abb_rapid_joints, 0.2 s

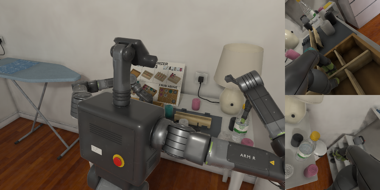R joints 65 82 -23 125 69 -105 61, 410 -415 233, 0 0 -100, 86 -50 0, 96, tips 15 -12 123, 21 106 124, 4 106 125, -13 107 122, -28 104 102. L joints 79 52 -73 100 107 -65 -45, 472 154 48, -5 -5 -100, -9 99 -5, 3, tips 15 -36 124, 23 -55 125, 7 -53 126, -10 -43 55, -22 -42 51. Torso joints 182. Camera -417 -391 738, 74 47 -48, 52 -85 -4
T_ROB_R: MoveAbsJ [64.9,81.6,-23.1,125.2,69.3,-104.9,60.9], vmax, fine, tool0;
T_ROB_R: g_MoveTo 96.0;
T_ROB_R: Set_thumb [15.0,-12.0,123.1];
T_ROB_R: Set_index [21.1,105.6,124.2];
T_ROB_R: Set_middle [4.0,106.2,125.3];
T_ROB_R: Set_ring [-12.5,106.7,121.6];
T_ROB_R: Set_little [-28.1,104.4,102.2];
T_ROB_L: MoveAbsJ [79.1,52.5,-72.6,99.9,107.5,-65.0,-44.7], vmax, fine, tool0;
T_ROB_L: g_MoveTo 2.9;
T_ROB_L: Set_thumb [15.5,-36.2,124.2];
T_ROB_L: Set_index [23.3,-54.8,125.0];
T_ROB_L: Set_middle [7.3,-53.3,125.6];
T_ROB_L: Set_ring [-9.8,-42.8,55.4];
T_ROB_L: Set_little [-21.8,-42.3,50.8];
Set_torso [182.2];

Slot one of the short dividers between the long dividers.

T_ROB_R: Set_thumb [14.9,-11.9,123.1];
T_ROB_L: g_MoveTo 5.4;
T_ROB_L: Set_thumb [15.6,-35.9,124.1];
T_ROB_L: Set_index [23.3,-56.8,125.0];
T_ROB_L: Set_middle [7.4,-54.7,125.5];
T_ROB_L: Set_ring [-10.0,-42.7,55.5];
T_ROB_L: Set_little [-21.5,-42.3,50.8];
